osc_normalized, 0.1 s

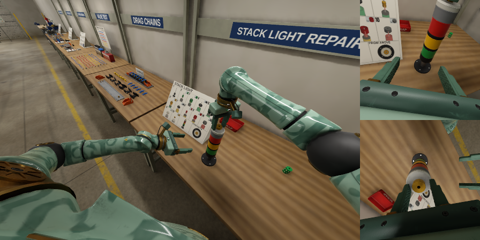R 509 24 289, 0 -1 -100, -69 72 0, 41. L 440 150 183, 62 -66 -43, -73 -69 0, 84. Base. Camera 99 34 670, 67 29 -68, 40 -92 0

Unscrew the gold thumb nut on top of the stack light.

[-0.002, 0.000, -0.003, 0.014, -0.001, -0.340, 0.25, 0.000, 0.000, 0.000, 0.000, 0.000, 0.000, -0.53, 0.000, 0.000, 0.000]
